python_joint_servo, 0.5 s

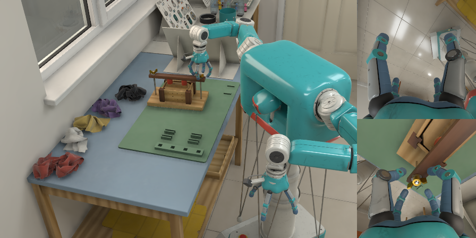R joints -56 66 65 139 93 -102 153, 142 -508 181, 0 0 -100, -74 -67 0, 58, tips 0 -36 123, 37 0 123, 0 35 123, -36 0 123. L joints 64 91 -53 117 -79 90 -17, 384 397 215, 0 0 -100, 51 -86 0, 126, tips 0 73 123, 73 0 123, 0 -73 123, -73 0 123. Torso joints 419. Base. Camera 1036 1161 1224, -34 -75 -57, -89 45 -6
right.servo_j([-0.976, 1.151, 1.126, 2.427, 1.631, -1.773, 2.675])
right.gripper.move(0.058)
right.move_thumb(0.000, -0.036, 0.123)
right.move_index(0.037, 0.000, 0.123)
right.move_middle(0.000, 0.035, 0.123)
right.move_ring(-0.036, 0.000, 0.123)
left.servo_j([1.118, 1.595, -0.933, 2.042, -1.380, 1.579, -0.305])
left.gripper.move(0.126)
left.move_thumb(0.000, 0.073, 0.123)
left.move_index(0.073, 0.000, 0.123)
left.move_middle(0.000, -0.073, 0.123)
left.move_ring(-0.073, 0.000, 0.123)
torso.move(0.419)
base.move(0.000, 0.000, 0.000)

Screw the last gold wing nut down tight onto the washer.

right.servo_j([-0.954, 1.148, 1.117, 2.427, 1.626, -1.791, 2.103])
right.move_index(0.036, 0.000, 0.123)
right.move_middle(0.000, 0.036, 0.123)
